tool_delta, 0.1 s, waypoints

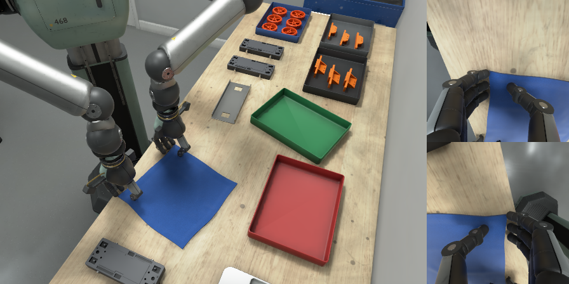R -245 757 454, 0 100 0, -81 0 59, 32, tips 0 -26 144, 23 24 147, 0 24 147, -23 24 147. L -126 757 608, 0 100 -1, 82 -1 -58, 31, tips 0 25 144, 23 -23 146, 0 -24 147, -23 -24 147. Camera 775, 0 77 64, 100 0 0

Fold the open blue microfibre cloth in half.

R500500501499500500490t500504501i500495500m500495500r500495500 L501500502501500500491t500497501i500504500m500505500r500505500
